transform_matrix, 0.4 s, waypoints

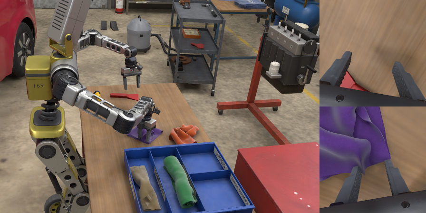R 435 -130 30, 0 -1 -100, 68 -73 0, 40. L 429 238 145, 5 -17 -98, -97 -26 -1, 70. Base. Camera 67 -1705 1130, 24 84 -49, 97 -23 7
right matrix: 0.732 0.681 -0.004 0.435 0.681 -0.732 -0.005 -0.130 -0.006 0.001 -1.000 0.030; gripper: 0.040
left matrix: 0.250 -0.967 0.051 0.429 -0.951 -0.255 -0.172 0.238 0.179 -0.005 -0.984 0.145; gripper: 0.070
base: 0.000 0.000 0.000

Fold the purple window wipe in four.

right matrix: 0.730 0.684 -0.004 0.436 0.684 -0.730 -0.005 -0.131 -0.007 0.001 -1.000 0.057; gripper: 0.055
left matrix: 0.250 -0.967 0.051 0.430 -0.951 -0.255 -0.172 0.238 0.179 -0.005 -0.984 0.145
